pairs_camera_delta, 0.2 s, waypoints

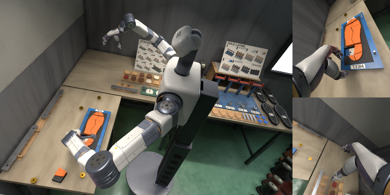R -240 -360 1257, -16 72 68, -96 -28 6, 96, tips 15 -12 123, 21 106 124, 4 106 125, -13 107 122, -28 104 102. L -406 269 1065, -18 72 67, 28 69 -66, 60, tips 15 -9 124, 24 -84 125, 6 -85 125, -10 -40 66, -21 -39 59. Camera 1066, 16 -72 -68

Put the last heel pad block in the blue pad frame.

R: position x=+0 y=+0 z=+0 rotation rx=+0.1 ry=-0.3 rz=-0.3 | L: position x=-7 y=+11 z=-16 rotation rx=+3.2 ry=-12.5 rz=-12.0 grip=+1 thumb thumb_x=+0 thumb_y=+0 thumb_z=+0 index index_x=+0 index_y=+0 index_z=+0 middle middle_x=+0 middle_y=+0 middle_z=+0 ring ring_x=+0 ring_y=+0 ring_z=+0 little little_x=+1 little_y=+1 little_z=-1
